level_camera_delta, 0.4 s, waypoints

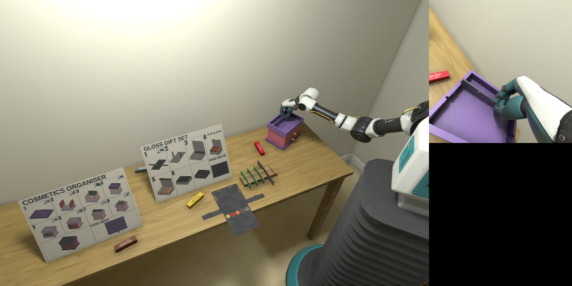R 396 1048 1306, -2 100 5, -71 -5 70, 0, tips 15 40 125, 24 53 125, 8 53 126, -10 43 56, -22 42 51. Base. Camera 1981, -1 69 72, 100 2 0

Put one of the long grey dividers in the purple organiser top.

R499506499500500500501t502513495i498494498m499493497r500500500l500500500 B500500500
